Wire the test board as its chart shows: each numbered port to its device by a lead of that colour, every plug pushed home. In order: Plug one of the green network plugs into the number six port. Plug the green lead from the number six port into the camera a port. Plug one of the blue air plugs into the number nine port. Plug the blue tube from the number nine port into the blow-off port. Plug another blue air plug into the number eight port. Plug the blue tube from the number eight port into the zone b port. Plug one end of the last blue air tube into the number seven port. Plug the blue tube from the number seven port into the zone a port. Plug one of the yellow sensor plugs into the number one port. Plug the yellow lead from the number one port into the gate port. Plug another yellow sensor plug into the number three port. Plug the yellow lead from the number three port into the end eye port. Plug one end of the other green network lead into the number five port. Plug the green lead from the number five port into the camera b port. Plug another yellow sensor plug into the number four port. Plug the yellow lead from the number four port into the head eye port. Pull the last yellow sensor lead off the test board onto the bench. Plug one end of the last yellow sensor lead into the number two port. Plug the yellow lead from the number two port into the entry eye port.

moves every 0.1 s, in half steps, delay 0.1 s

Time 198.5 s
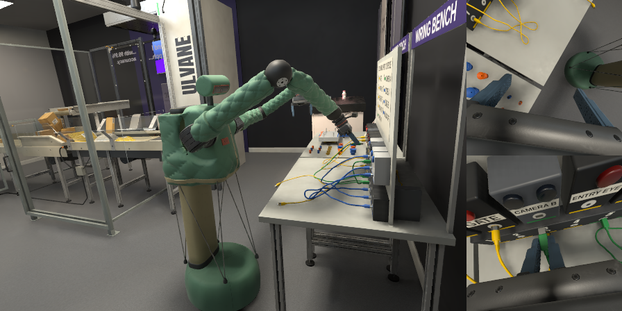C514 R665588612553581477460500408014e547486552 L613554710496591458400500509110e549553828

hold
R508498493
R518496487499500498500
R519496489
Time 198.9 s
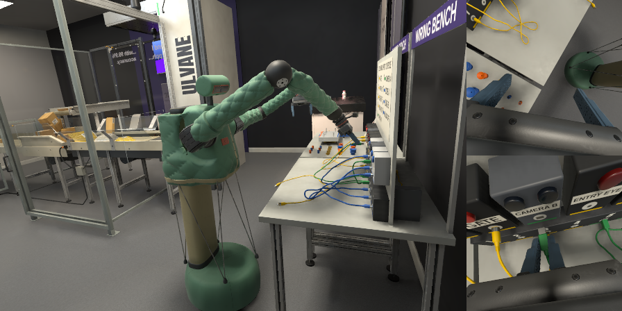C514 R666588611553581477460500408014e548487552 L613554710496591458400500509110e549553828

R516498491
R510496494
R508496493
R510494494e516518512
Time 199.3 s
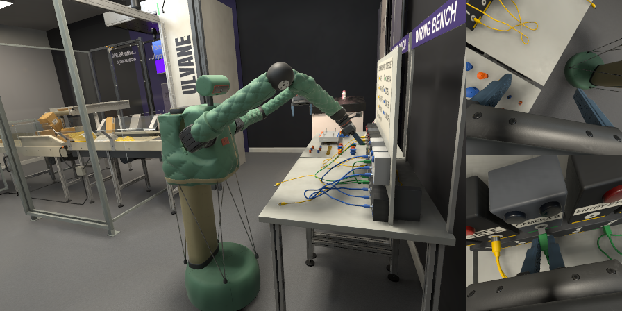C514 R670588610554581476460500408014e549489551 L613554710496591458400500509110e549553828

R514496492e517518513
R516498491
R516500491
R517500490500500496500
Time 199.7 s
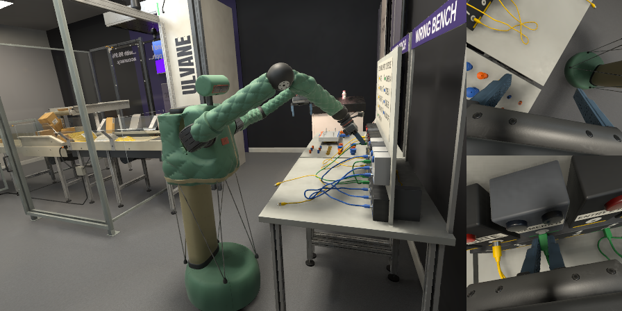C514 R672588609553581476460500408014e550490552 L613554710496591458400500509110e549553828

R519500489499500494500
R514500492
hold
R506498494501500497500
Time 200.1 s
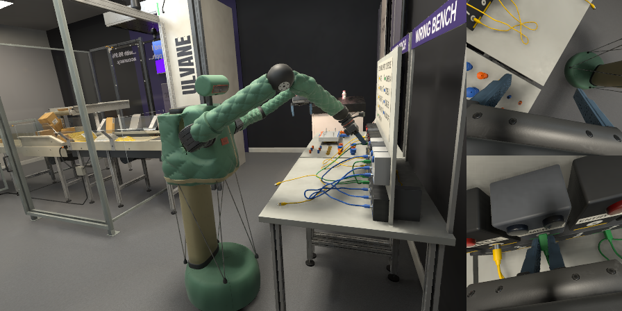C514 R673588608554581476459500409014e550491552 L612554710496591458400500509110e549553828

R498498497
R496498498501498497500
hold
R497496499500500500500
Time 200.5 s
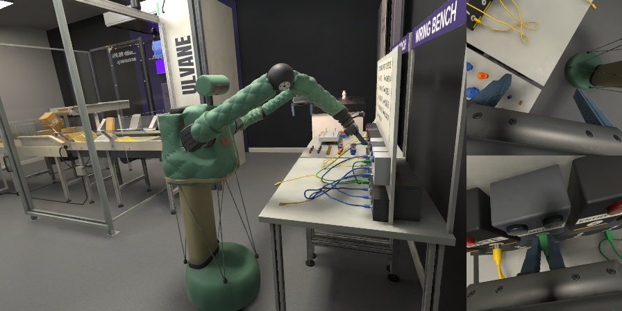C514 R673588608554581477460500408014e550490551 L613554710496591458400500509110e549553828

hold
hold
R497498499500500500510
hold
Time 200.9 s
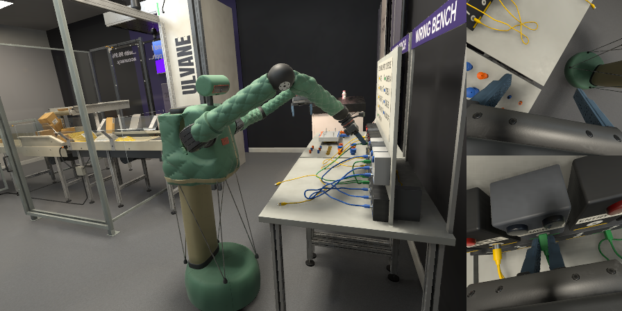C514 R673588608554581476460500408014e550490552 L613554710496591458400500509110e549553828

hold
R496496498
R495492499 L495496496500502500460
R484480500 L486502480500508500460
R470464501500498500500e489484502 L473508458500516500460
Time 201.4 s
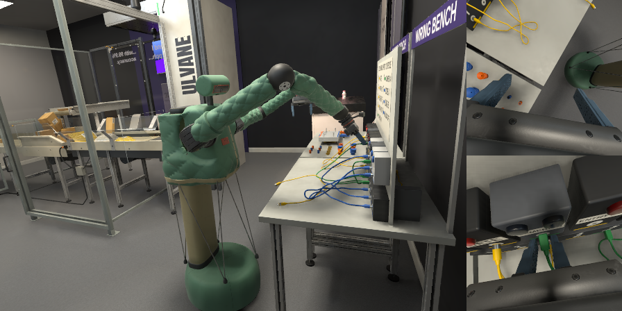C514 R673588608554581476460500408024e550490552 L613554710496591458400500510110e549553828

R447446491500492500500e469468478 L457518430502526499460
R425436481501484502500e452460452 L445526409500536500460
R406436462502480503500e436462424 L437536395500542500473
R399444449502476503540e426470411 L433544391500544500500
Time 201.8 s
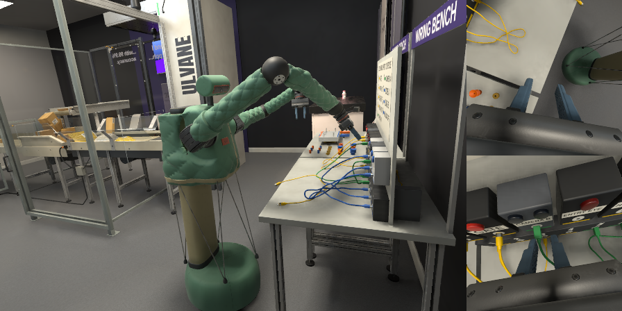C514 R661577606555581480467500406024e537479541 L604559694487591460405500531024e559545822

R396454440502474503540e419480403 L433550391500546500500
R397460437500474504540e416490403 L437550393498546501500
R396464435501474506540e413498400 L438552395498546501500
R396468431501474506540e408508400 L436554396500546500500
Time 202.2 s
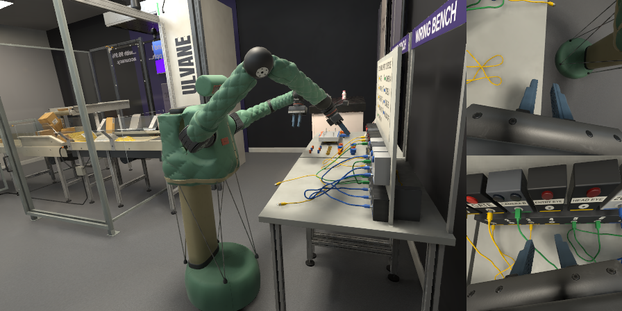C514 R642569596556582490482500402047e522474525 L592568674476591466418500557024e571538812

R396472428500474504540e404516401 L436556396499546498500
R395476426500474504540e401526404 L437556398497546499500
R396476423500474504540e397534405 L439558397498546501500
R396480424500474504536e394544408 L439558397500544500500
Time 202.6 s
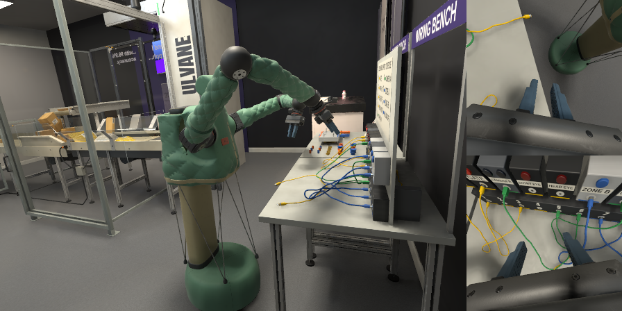C514 R621564581554584500501500400074e499475504 L579581653466591475441500581024e591529792

R395482422499472505500e389552411 L439562397500546500500
R397484421499472505500e389558419 L441560400500546500500
R397484421499474505500e385566423 L441562400500546500500
R397484421500474504500e385572432 L442562402497544499500
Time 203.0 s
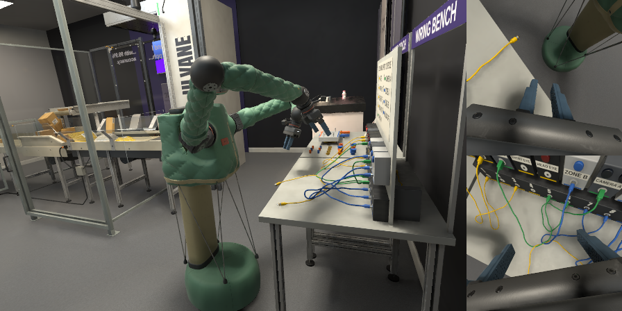C514 R598560563550586511522499402110e467487482 L566595629459591490475499597024e613527753

R396486419499474505500e380580435 L441568400497546499500
R399488420499474505500e390580448 L444566407500544500500
R396488419499474505500e385586455 L448568412500542500500
R397490421499474505500e390588464 L456562424497534499500
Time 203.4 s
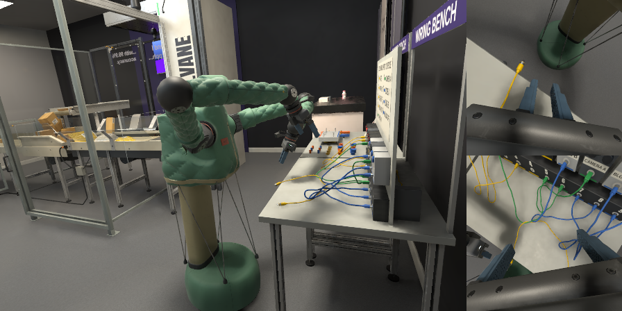C514 R579557549545587518538500407110e447500472 L555608611458591502504499600024e621531725

R398490423498474504500e395590473 L467552443497522499500
R401488423498474504500e400588482 L477536465
R398488422496472505500e403590488 L489520485
R397490421497472506500e411592493
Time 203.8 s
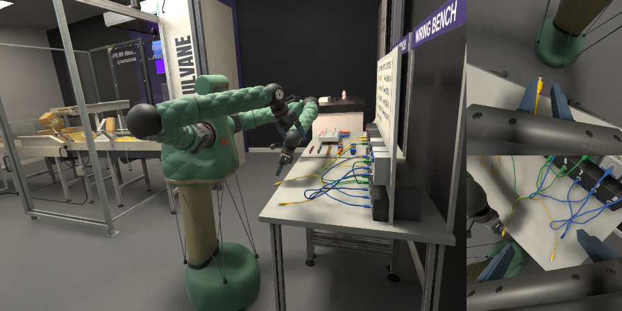C514 R556556530539589526556500417110e417523466 L548620597459591509521500598024e623538702

R400492421496474505500e417588499
R399494420498474504500e420590505
R404494426498478504500
R416494433498484504500
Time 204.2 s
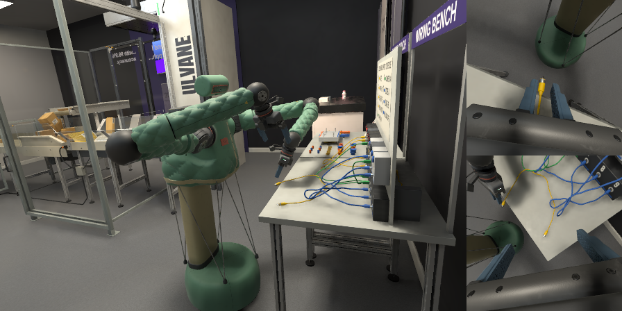C514 R537554515532590530569499428110e402538467 L548620597459591509520500598024e623538702

R434494450498490504500
R453496467
R478496485
hold
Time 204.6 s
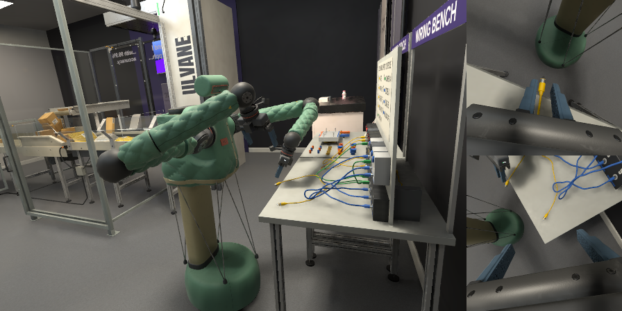C514 R523554504529590532575500434110e392551469 L548620597459591509520500598024e623538703

R498496501
hold
hold
hold
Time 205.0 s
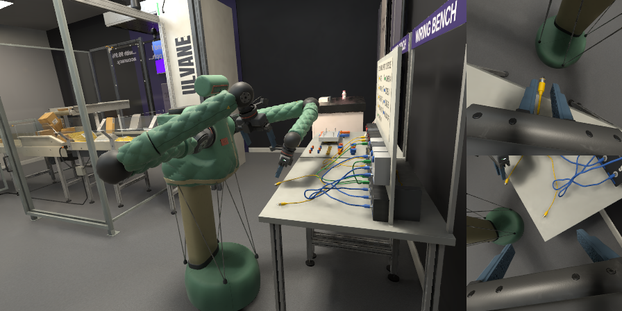C514 R522554503528591532575500434110e392552469 L548620597459591509520500598024e623538703

R499498505
R500496507 L499498505
hold
hold
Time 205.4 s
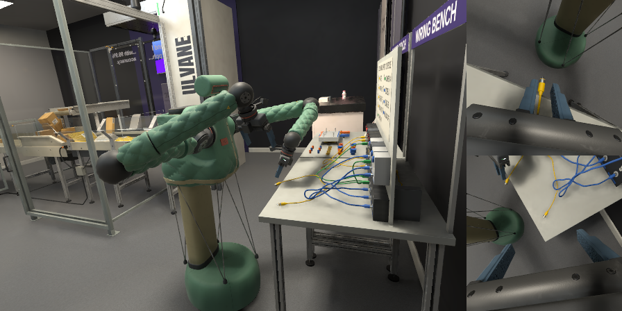C514 R522554503528591532575500434110e392552469 L548620597459591509520500598024e623538703

hold
L501512502497498488500
L500528500495498475500
L498534501494498469500
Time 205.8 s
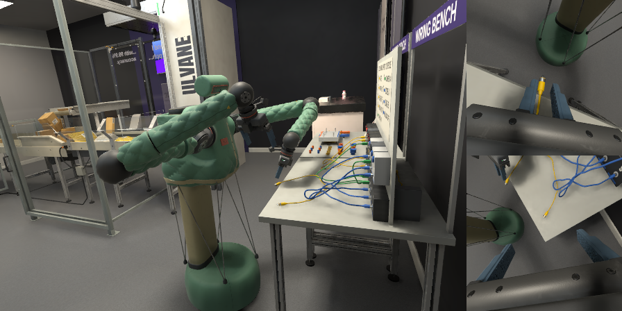C514 R523554503528591532575500434110e392552469 L548622597464593507519500598024e623537702

L500532500495496471500
L501530502496496481500
L501530502e499506478
L499522503499500498500
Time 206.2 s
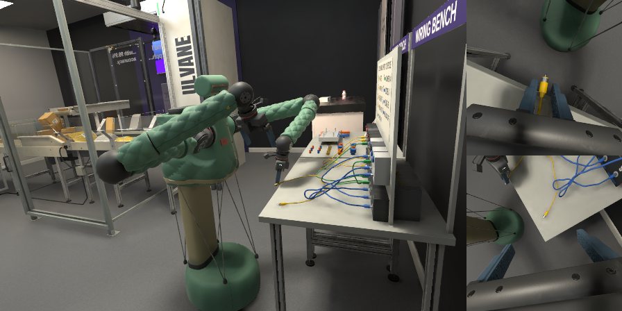C514 R522554503528591532575500434110e392552469 L548630597479598504517500598024e622533696

L499510503
L499502503
L499500503
L498498501500500500476
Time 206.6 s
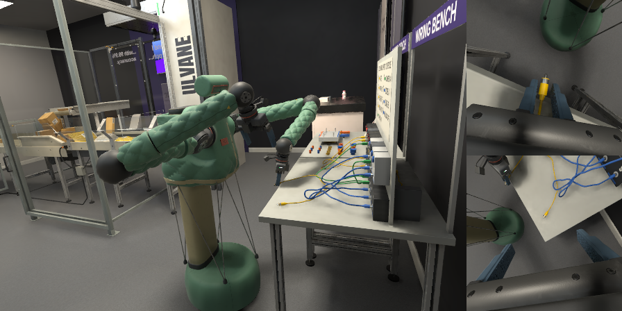C514 R522554503528591532575500434110e392552469 L548632597480598504518500598024e622534695

hold
L499498503
hold
hold
hold
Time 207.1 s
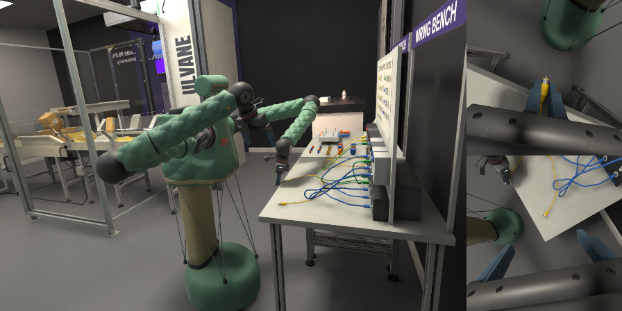C514 R522554503528591532575500434110e392552469 L548632597480598504518500598012e622534695

L506476506
L512452509500498500500
L525428516499482503500e496468546
L534418520500466504500e496460569
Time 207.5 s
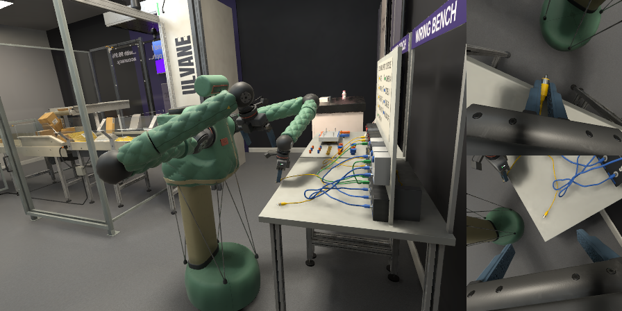C514 R523554503528591532575500434110e392552469 L550626598479598503516500599012e622532698

L547412526500452507500e492466587
L554414529501444509500e490470600
L564418530499440510500e485474603
L569424532498440508500e483480602
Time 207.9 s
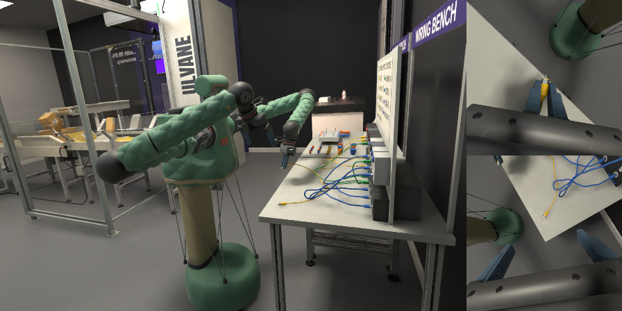C514 R522554504528591532575500434110e392552469 L560609603474597495480500598012e620523716

L571432531497442506500e481486599
L577434530495440507500e476486595
L583440528495440507500e475490588
L589444530495440507500e473492582
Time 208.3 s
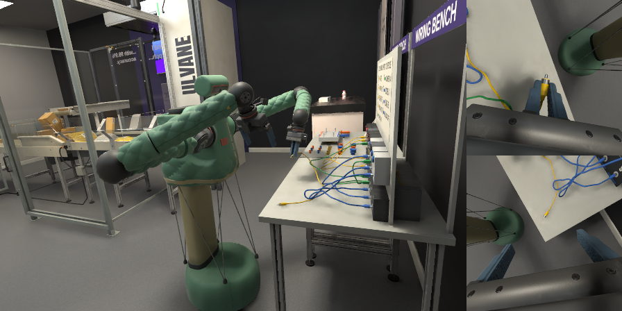C514 R522554503528591532575500434110e392552469 L578593610475594479436500577012e613518744

L589452527494442506500e475498570
L595452524493440504500e475496565
L599458519492440502500e477494552
L600462514492442502500e481492539
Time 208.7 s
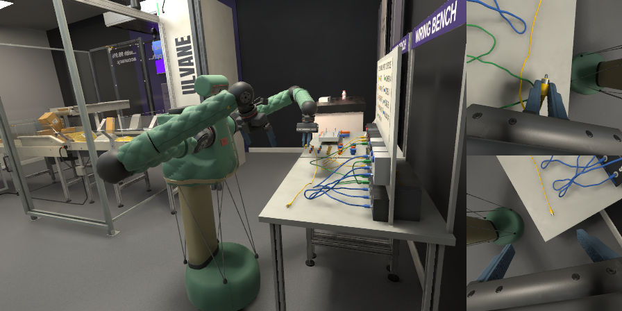C514 R522554503528591532575500434110e392552469 L595585614481592467412500548012e609517756

L602470506492442502500e488494523
L606474497491440501500e494490506
L607486485491440501500e502488487
R498498504 L606496472490440499500e509484467
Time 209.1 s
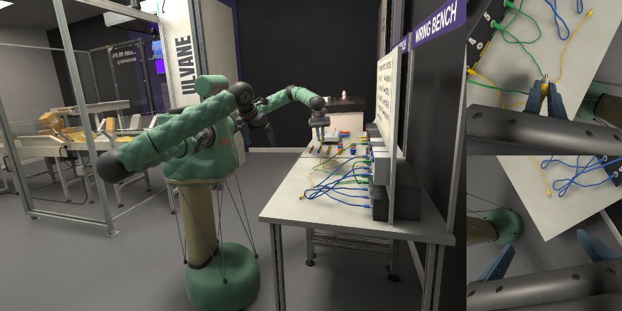C514 R522554503528591532575500434110e392552469 L617579614496590456400500508012e605515763

L601510458492440498500e518482446
L594518451491442496500e522480430
L584534442493440495500
L573546442492440493500
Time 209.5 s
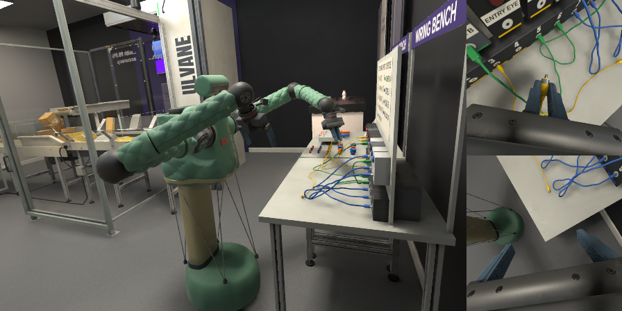C514 R522554503528591532575500434110e392552469 L639582605516587454406499465012e607511755

L556562445492440493500
L543576455492440493500e530506395
L527592471493440492500e530518400
L516598484495442491500e531536409
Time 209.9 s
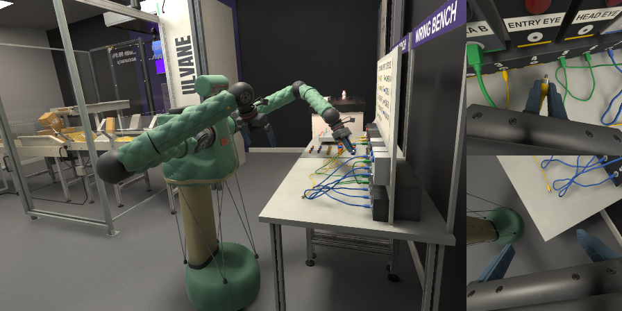C514 R522554503528591532575500434110e392552469 L650596594538584461429499429012e612509737

L515594494495446491500e529548419
L518588499496454493500e526552425
L520574498498472497500e522548441
L520552495
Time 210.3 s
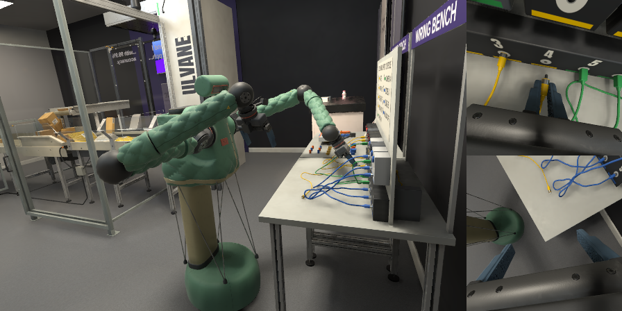C514 R522554503528591532575500434110e392552469 L654616593554581476459500409012e617517723

L512524498
L503508501
hold
hold
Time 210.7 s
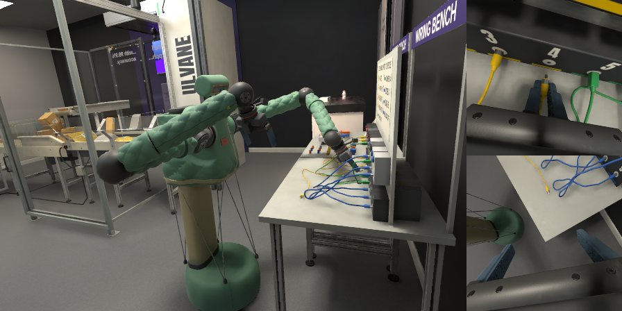C514 R522554504528591532575500434110e392552469 L657621592554581476460500408012e619521719

hold
hold
hold
hold
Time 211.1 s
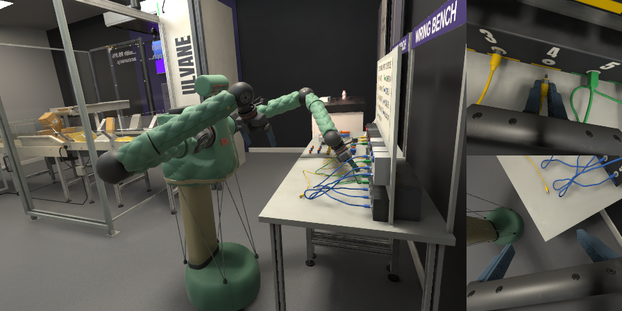C514 R522554503528591532575500434110e392552469 L657621591554581476460500408012e619521719

hold
hold
hold
hold
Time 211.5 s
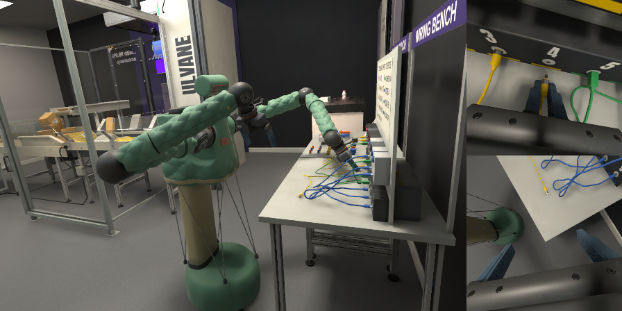C514 R522554503528591532575500434110e392552469 L657621592554581476460500408012e619521719

hold
hold
L511496498499500498500
L519498494500500496500
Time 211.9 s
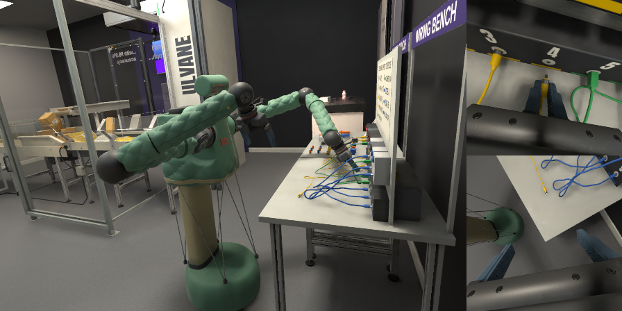C514 R522554503528591532575500434110e392552469 L657621591554581476460500408012e619521719

L521498493
L518498495499500498500
L513496495
L510498497e502504480
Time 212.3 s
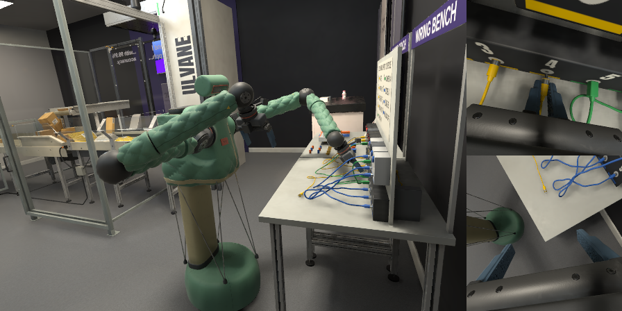C514 R522554503528591532575500434110e392552469 L661621590556580476460500408012e620523717

L508496498
L510496497
L511496496499500498500
L514496497498500497500
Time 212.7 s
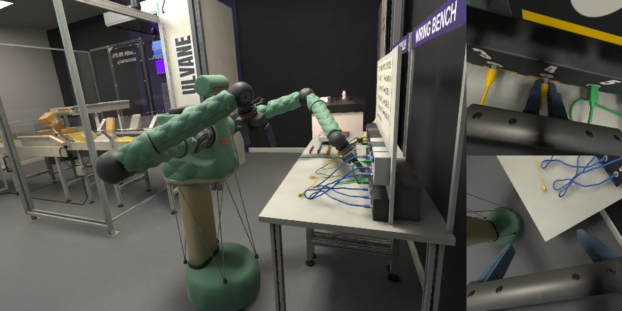C514 R522554504528591532575500434110e392552469 L663621589555580476460500408012e620522716

L518496495
L519496494497500495500
L516496496
hold
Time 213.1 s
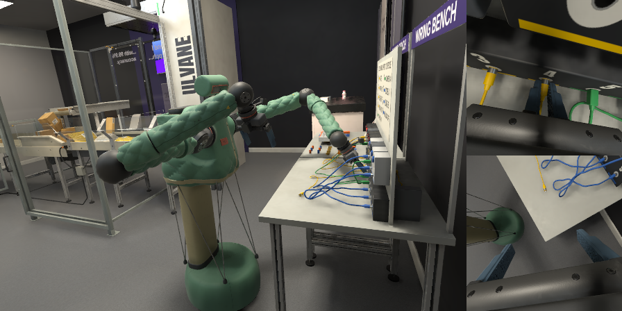C514 R522554504528591532575500434110e392552469 L664621588556579476461500408012e620523715

L504496500499500498500
L499496503
L497496502
hold
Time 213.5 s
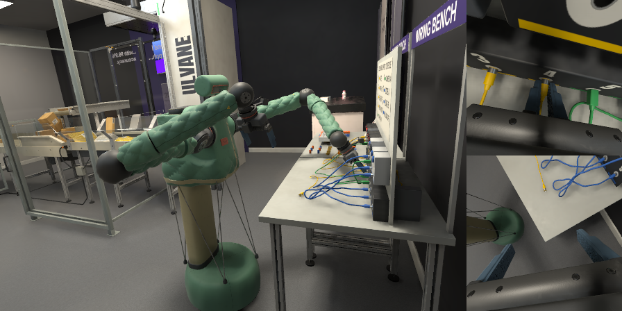C514 R523554503528591532575500434110e392552469 L664621588556579476461501408012e620523715

L497496502498500501500
hold
hold
L497496502500502500511
hold
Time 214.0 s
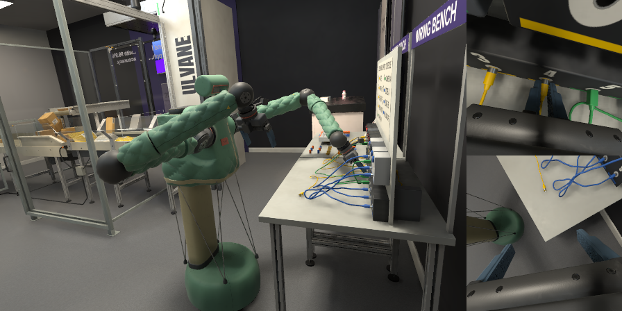C514 R522554503528591532575500434110e392552469 L664621588556579476461500408012e620523716

hold
hold
L498492504
L491478508e498488492
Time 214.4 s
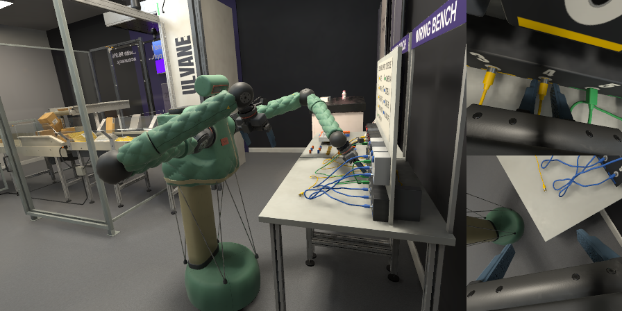C514 R522554503528591532575500434110e392552469 L664621588556579476460500408023e620523716

L477460513500502500500
L459436512500516500500
L441420511500532500500e483460547
L423416503501548502500e479456549
